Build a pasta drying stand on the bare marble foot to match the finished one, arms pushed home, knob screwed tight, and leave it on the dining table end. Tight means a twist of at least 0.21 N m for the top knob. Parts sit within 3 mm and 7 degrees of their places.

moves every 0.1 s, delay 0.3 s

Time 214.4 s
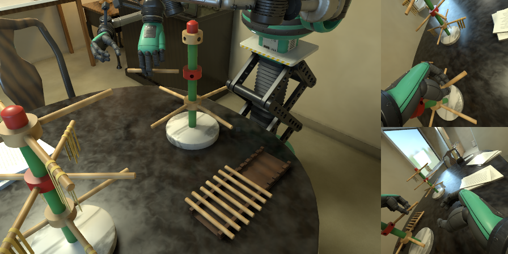C537 R428599489569525432430500429030t515524624i524569626m506569625r490540567l479539559e478583590 L467594448501599514507486599006t515464625i523442625m506443626r490458556l478458551e554550453

hold
L502505500500501500500
L504505499500502499500
L505505499500502499500
L506505499
L505505499500501500500
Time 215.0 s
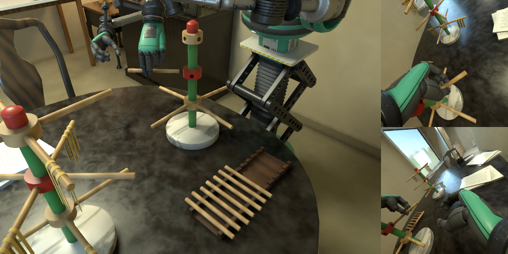C537 R428599489569525432430500429030t515524624i524569626m506569625r490540567l479539559e478583590 L467594448501599514508486599006t515464625i523442625m506443626r490458556l478458551e554550453

L504504500
L504504500
L504504500
L503505500
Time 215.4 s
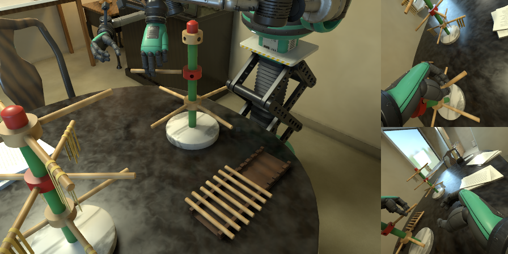C537 R428599489569525432430500429030t515524624i524569626m506569625r490540567l479539559e478583590 L469594447502599514510486598006t515464625i523442625m506443626r490458556l478458551e556550450

hold
hold
hold
L504504499500499500500
